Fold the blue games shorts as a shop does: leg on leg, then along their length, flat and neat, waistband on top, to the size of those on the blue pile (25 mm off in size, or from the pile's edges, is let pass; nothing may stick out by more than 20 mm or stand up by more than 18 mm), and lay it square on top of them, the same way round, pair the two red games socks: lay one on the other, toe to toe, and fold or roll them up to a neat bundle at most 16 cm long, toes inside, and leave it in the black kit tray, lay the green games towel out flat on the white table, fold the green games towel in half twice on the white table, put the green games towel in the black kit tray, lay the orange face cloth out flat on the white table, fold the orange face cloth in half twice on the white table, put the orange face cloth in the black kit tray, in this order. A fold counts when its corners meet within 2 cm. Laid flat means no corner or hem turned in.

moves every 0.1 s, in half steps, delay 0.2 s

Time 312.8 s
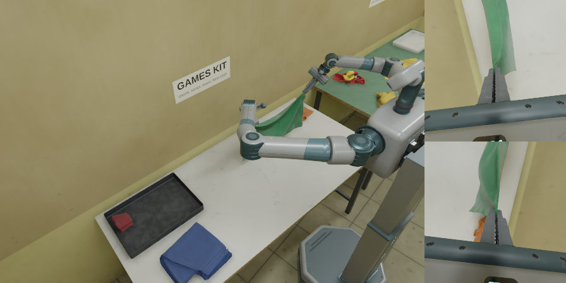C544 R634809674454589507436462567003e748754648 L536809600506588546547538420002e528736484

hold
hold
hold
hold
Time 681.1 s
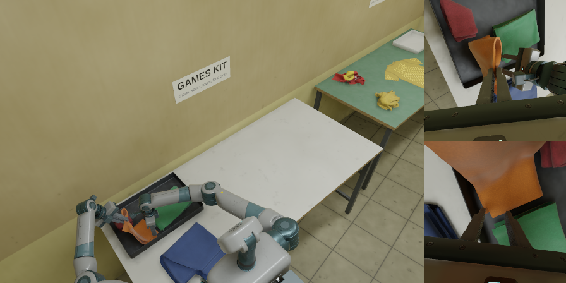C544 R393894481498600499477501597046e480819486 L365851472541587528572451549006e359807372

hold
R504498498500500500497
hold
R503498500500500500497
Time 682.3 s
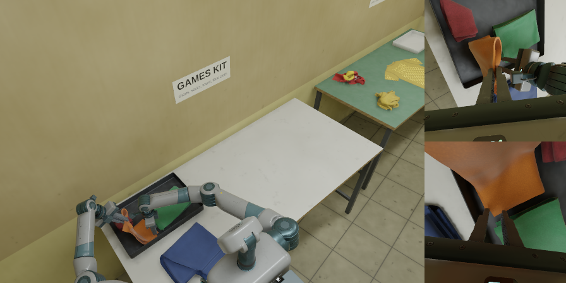C544 R393894481500600500480500598024e479819485 L365851472541587528572451549006e359807372

R517506491500516500500
R518510489500516500500
R517512491500516500500
R515516494500514500503
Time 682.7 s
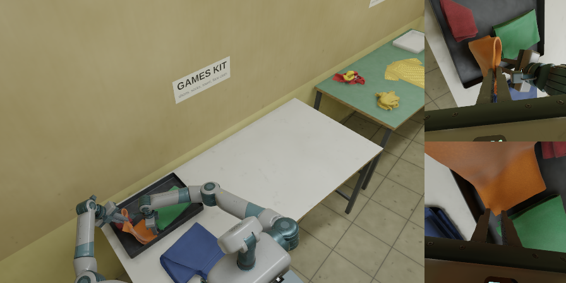C544 R395895480500600500487500599024e480820486 L365851472541587528572451549006e359807372

R511516496
R507516498500504500496
R504512498
hold
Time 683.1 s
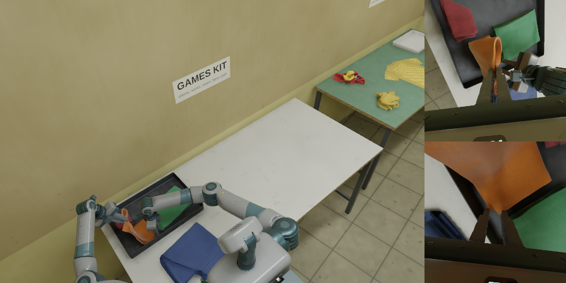C544 R397898479500600500494500600027e481822487 L365851472541587528572451549006e359807372

hold
hold
hold
hold
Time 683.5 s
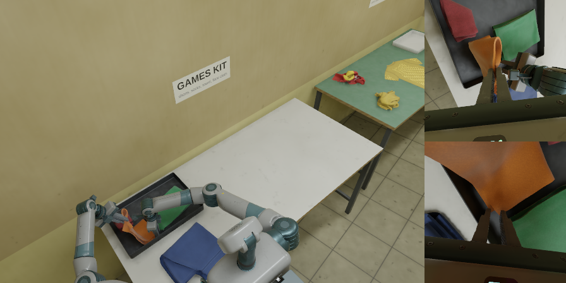C544 R397899479501600500494500600022e481823487 L365851472541587528572451549006e359807372

hold
hold
hold
R502496501
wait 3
R501502498
R501508498
R501510498
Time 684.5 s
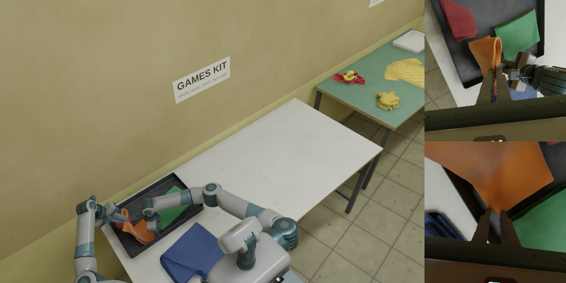C544 R397899479501600500494500600022e481823487 L365851472541587528572451549006e359807372

R503508500
hold
hold
R503502500499500502497
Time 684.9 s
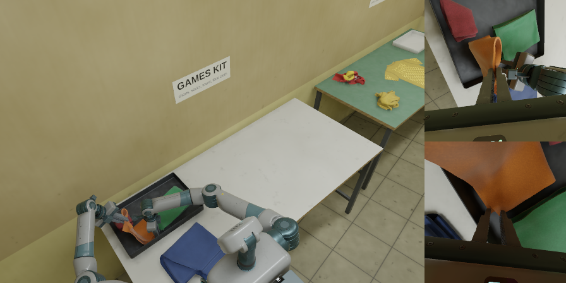C544 R396900479501600500494500600022e481824486 L365851472541587528572451549006e359807372

hold
R502500497500500500497
hold
R502500497500500500497
hold
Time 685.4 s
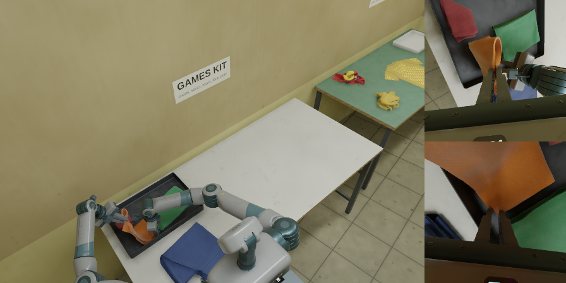C544 R396900479500600500494500600016e481824486 L365851472541587528572451549006e359807372

R503500500500500500497
hold
R504502498500500500497
hold
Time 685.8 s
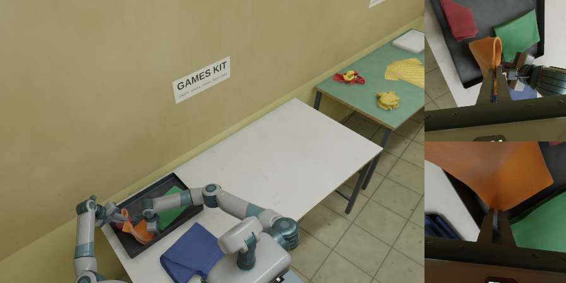C544 R396900479500600500494500600010e481824486 L365851472541587528572451549006e359807372

R504500498500500500504
R502500497
R501500496
R499500494
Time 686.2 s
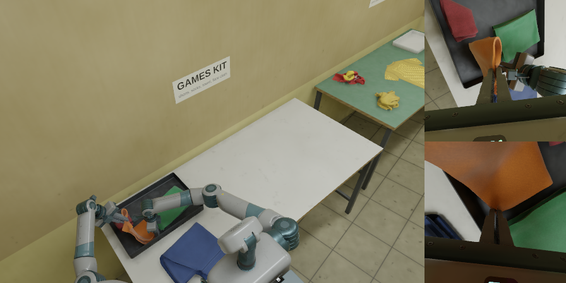C544 R396900479500600500494500600008e481824486 L365851472541587528572451549006e359807372

R499500492
R499500492
hold
R501500496
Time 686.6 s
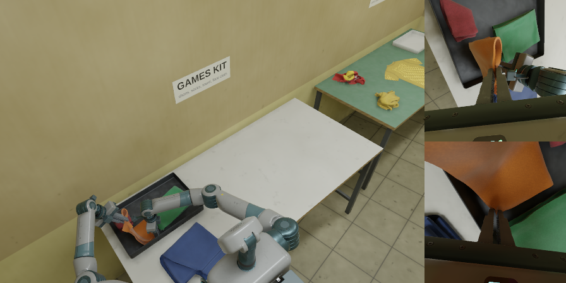C544 R396900478500600500494500600008e480824485 L365851472541587528572451549006e359807372

R501500496
hold
hold
hold
